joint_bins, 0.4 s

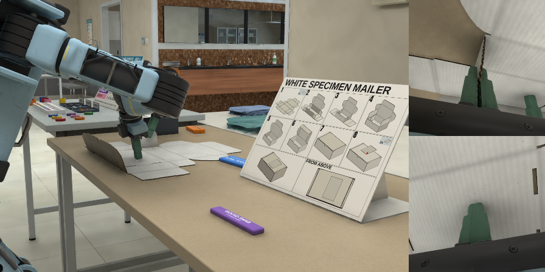R joints 91 27 -90 115 54 -79 92, 426 -38 17, 22 17 -96, -4 -98 -18, 0. L joints 98 11 -79 53 -92 106 39, 539 110 51, -42 3 -91, -6 -100 0, 2. Torso joints 425. Base. Camera -199 -1355 331, 54 82 -17, 83 -55 0

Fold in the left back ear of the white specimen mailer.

128 128 128 128 128 128 128 0 127 141 129 159 123 119 143 1 128 128 128 128
